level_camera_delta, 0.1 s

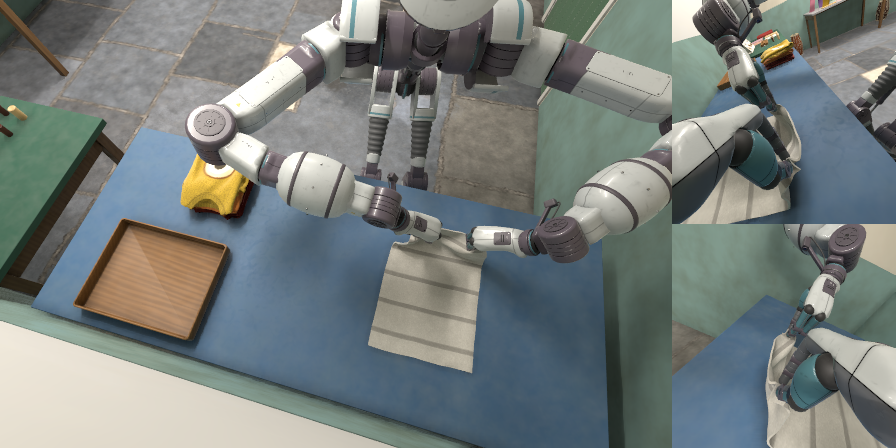R 230 950 377, 8 99 15, 95 -3 -32, 0, tips 22 49 152, 24 70 154, 9 56 78. L 398 952 344, 4 99 16, 99 -2 -11, 0, tips 22 -48 152, 25 -69 153, 9 -56 79. Base. Camera 1053, -2 92 40, 100 2 0

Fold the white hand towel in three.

R492493475509500497500t502519493i503481493m500500501 L492494475508500497500t502481493i503519492m500500500 B500500500
